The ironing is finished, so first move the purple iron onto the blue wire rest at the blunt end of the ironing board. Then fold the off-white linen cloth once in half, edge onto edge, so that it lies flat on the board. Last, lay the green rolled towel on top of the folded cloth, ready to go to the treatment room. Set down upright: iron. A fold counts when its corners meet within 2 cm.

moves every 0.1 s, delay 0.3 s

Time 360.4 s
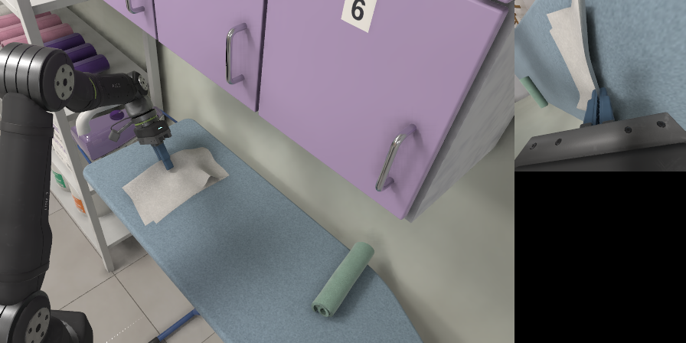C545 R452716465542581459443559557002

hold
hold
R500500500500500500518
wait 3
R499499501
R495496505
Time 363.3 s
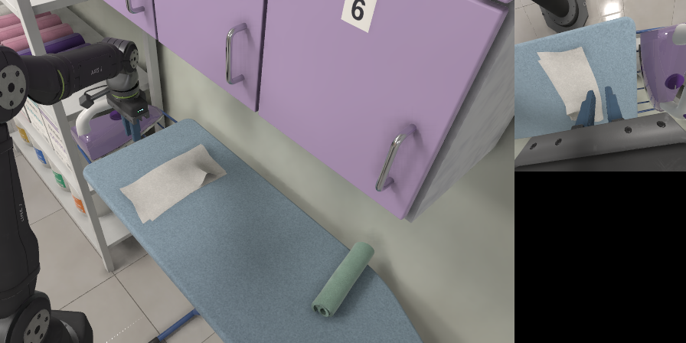C545 R430691468500600500429501570020

R529526465
R528528466
R523529471
R517528479
R509525489
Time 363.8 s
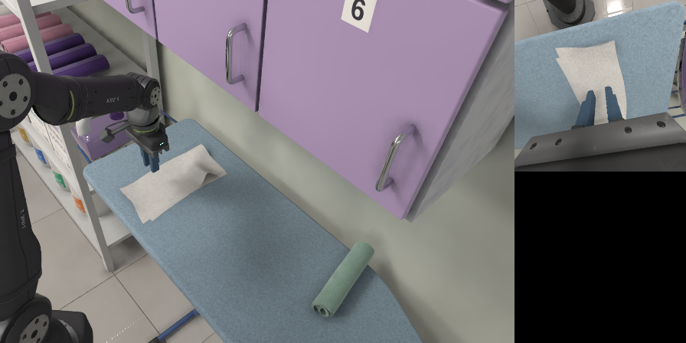C545 R445704451500600500429500570020

R503522496500500500500
R501518500
R500513500
R497508497
R494504495
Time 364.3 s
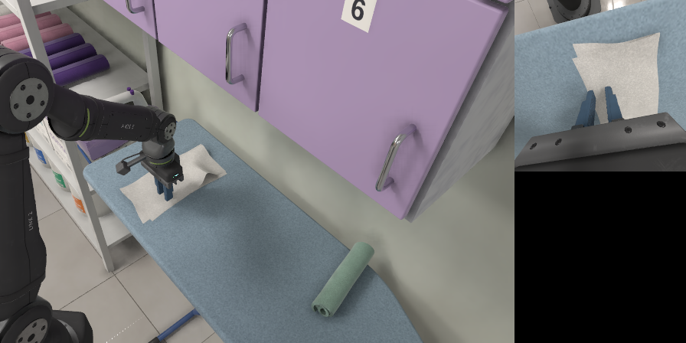C545 R452718442500600500429500570020

R492501494
R491501494
R491501495
R492500496
R495494498
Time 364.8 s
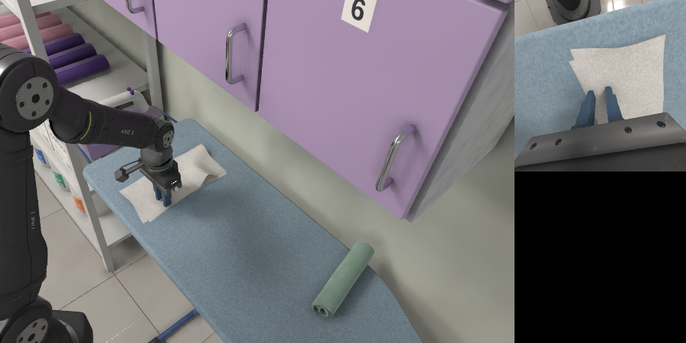C545 R451722440500600500429500570020

R497485499
R502474499
R508467498
R518464496
R526465494
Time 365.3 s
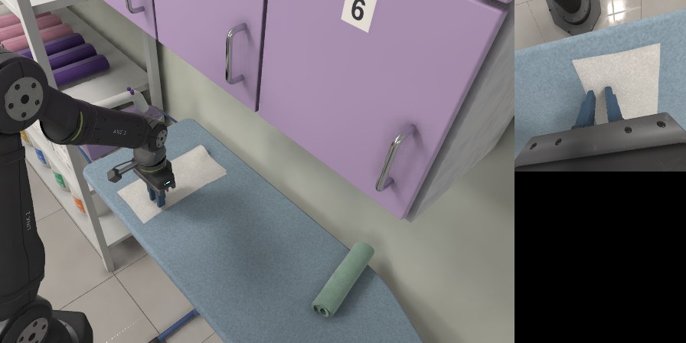C545 R448719438500600500429500570020

R530467492
R528472492
R522478494
R515486497
R508493499
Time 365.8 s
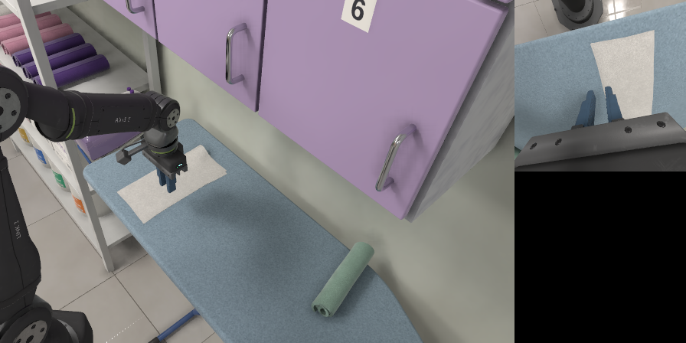C545 R456703436500600500429500570020

hold
hold
hold
R507501496500500500540
R517502491500500500540
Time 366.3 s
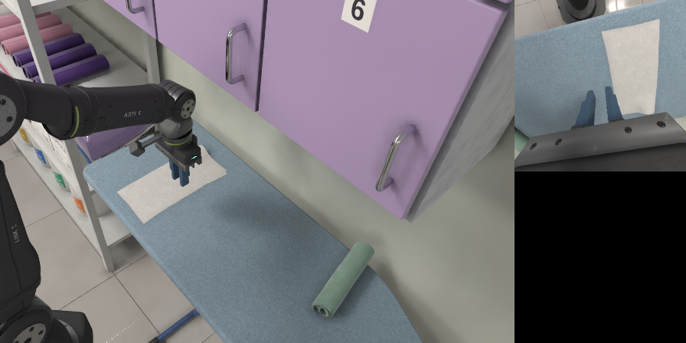C545 R464695434500600500429500570020

R531503485500499500540
R539503481500498500540
R546503477500498500540
R547504475500498500540
R547505475500498500535
R548504475500498499500
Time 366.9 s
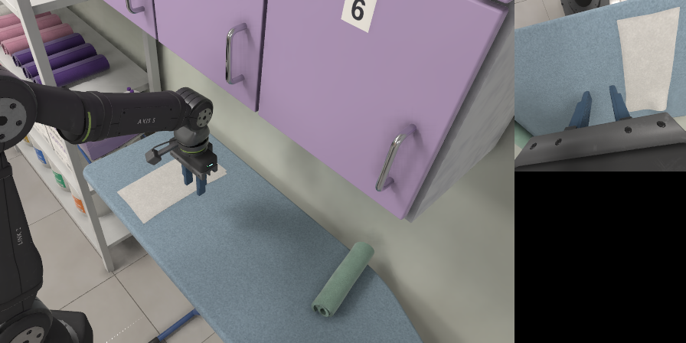C545 R475696429500600500428500569045

R549504475499498499500
R550504475499498499500
R548503476500498499500
R547503476500498499500
R548504475500498500500
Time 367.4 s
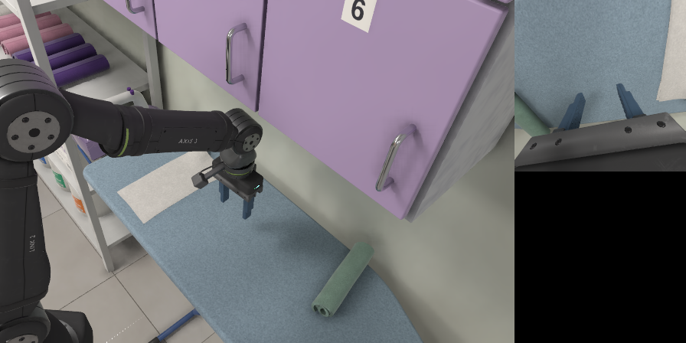C545 R501698416500600500425500566068

R548504476500498500500
R549504476500498500500
R549504477499498499500
R549505476499498499500
R548504476500498499500
